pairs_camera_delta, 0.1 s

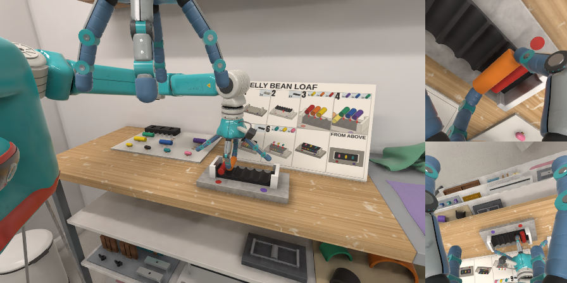R -61 -67 230, 1 93 37, -15 -36 92, 126, tips 0 -73 123, 72 0 123, 0 72 123, -72 0 123. L 55 53 617, 1 93 36, -33 35 -88, 51, tips 0 33 124, 103 0 101, 0 -32 123, -104 0 100. Base. Camera 348, -1 -93 -37

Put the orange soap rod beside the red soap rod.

L: position x=+0 y=+8 z=+3 grip=-15 thumb thumb_x=+0 thumb_y=-8 thumb_z=-2 index index_x=+0 index_y=+0 index_z=+0 middle middle_x=+0 middle_y=+11 middle_z=-3 ring ring_x=-2 ring_y=+0 ring_z=-2 | base forward=+0 left=+0 turn_left=+0.0
